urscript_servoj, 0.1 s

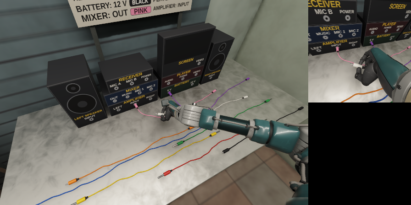R joints 60 52 -85 113 26 -47 103, 545 -65 93, 10 51 -85, 98 -21 0, 2, tips 18 34 107, 18 56 108, 7 45 63, -10 43 56, -22 42 51. Torso joints 710. Base. Camera 132 -8 650, 67 -3 -74, -5 -100 0
servoj([1.0391, 0.9102, -1.4827, 1.9678, 0.4591, -0.8251, 1.8045])
rq_move(250)
set_thumb([0.018, 0.034, 0.107])
set_index([0.018, 0.056, 0.108])
set_middle([0.007, 0.045, 0.063])
set_ring([-0.010, 0.043, 0.056])
set_little([-0.022, 0.042, 0.051])
set_torso([0.710])
set_base([0.000, 0.000, 0.0000])

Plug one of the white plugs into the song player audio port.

servoj([1.0234, 0.8705, -1.4233, 1.9105, 0.4037, -0.9856, 1.9572])
rq_move(255)
set_thumb([0.019, 0.049, 0.098])
set_index([0.022, 0.041, 0.099])
set_ring([-0.011, 0.043, 0.056])
set_little([-0.022, 0.041, 0.051])
